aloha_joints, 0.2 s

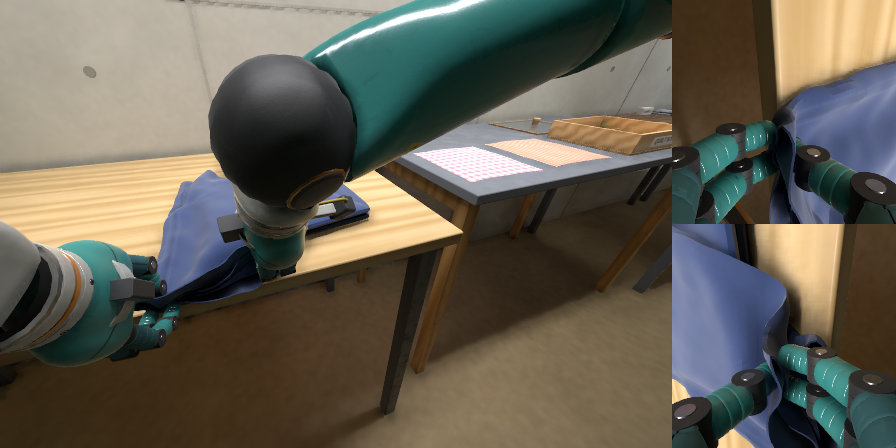R joints 80 38 -91 113 -150 77 101, 477 -36 53, 64 7 -77, -76 -8 -64, 0, tips 0 -9 146, 12 5 147, -12 4 147. L joints 88 44 -108 121 24 -70 -65, 452 95 29, 64 -7 -77, 76 -8 64, 0, tips 0 4 145, 12 -12 146, -12 -10 148. Torso joints 485. Base. Head -20 32. Camera 192 -31 264, 80 -29 -53, -34 -94 0
[1.530, 0.768, -1.893, 2.111, 0.423, -1.218, -1.135, 0.00, 0.000, 0.004, 0.145, 0.012, -0.012, 0.146, -0.012, -0.010, 0.148, 1.400, 0.659, -1.590, 1.981, -2.619, 1.336, 1.761, 0.00, 0.000, -0.009, 0.146, 0.012, 0.005, 0.147, -0.012, 0.004, 0.147, 0.485, 0.000, 0.000, 0.000, -0.349, 0.559]

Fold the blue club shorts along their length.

[1.530, 0.769, -1.893, 2.110, 0.424, -1.218, -1.135, 0.00, 0.000, -0.010, 0.138, 0.012, -0.004, 0.142, -0.012, 0.006, 0.141, 1.399, 0.663, -1.588, 1.964, -2.616, 1.319, 1.748, 0.00, 0.000, 0.024, 0.125, 0.012, -0.020, 0.133, -0.012, -0.021, 0.132, 0.485, 0.000, 0.000, 0.000, -0.349, 0.559]
